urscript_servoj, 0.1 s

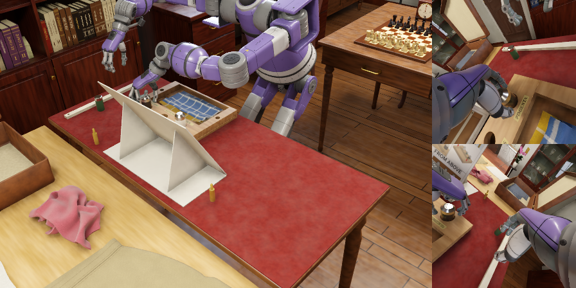R joints 123 87 -89 116 -103 58 -156, 490 -357 153, 0 0 -100, 99 15 0, 50, tips 15 14 124, 24 80 126, 6 79 125, -10 41 65. L joints 109 3 -89 91 47 -69 59, 504 -176 66, 0 0 -100, -82 57 0, 50, tips 15 -14 124, 24 -79 126, 6 -79 125, -10 -40 66. Torso joints 369. Base. Camera 1341 1095 935, -55 -59 -59, -70 71 -5
servoj([2.1451, 1.5159, -1.5530, 2.0246, -1.7991, 1.0153, -2.7181]) # right
rq_move(122) # right
set_thumb([0.015, 0.014, 0.124]) # right
set_index([0.024, 0.080, 0.126]) # right
set_middle([0.006, 0.079, 0.125]) # right
set_ring([-0.010, 0.041, 0.065]) # right
servoj([1.8978, 0.0584, -1.5558, 1.5818, 0.8200, -1.1998, 1.0211]) # left
rq_move(122) # left
set_thumb([0.015, -0.014, 0.124]) # left
set_index([0.024, -0.079, 0.126]) # left
set_middle([0.006, -0.079, 0.125]) # left
set_ring([-0.010, -0.040, 0.066]) # left
set_torso([0.369])
set_base([0.000, 0.000, 0.0000])

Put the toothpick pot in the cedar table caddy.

servoj([2.1425, 1.5080, -1.5540, 2.0159, -1.8008, 1.0121, -2.7182]) # right
rq_move(125) # right
set_thumb([0.015, 0.016, 0.124]) # right
set_index([0.024, 0.079, 0.126]) # right
servoj([1.9025, 0.0586, -1.5517, 1.5840, 0.8252, -1.2042, 1.0196]) # left
rq_move(121) # left
set_middle([0.007, -0.079, 0.125]) # left
set_ring([-0.010, -0.041, 0.066]) # left
